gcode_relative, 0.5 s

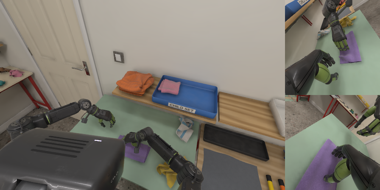R 429 110 41, 0 0 -100, 0 100 0, 76, tips 15 1 124, 21 92 125, 4 92 126, -12 93 122, -28 94 107. L 461 291 143, 0 -1 -100, -41 91 -1, 31, tips 15 -24 124, 21 -69 125, 4 -70 125, -13 -70 122, -27 -72 109. Base. Camera 28 -136 923, 69 28 -67, 37 -93 0

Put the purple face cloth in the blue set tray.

T1 G91 G1 X0.8 Y0.5 Z-11.9 A0.0 B0.0 C0.0 S75.5
T2 G91 G1 X0.0 Y0.0 Z0.0 A0.0 B0.0 C0.0 S30.4
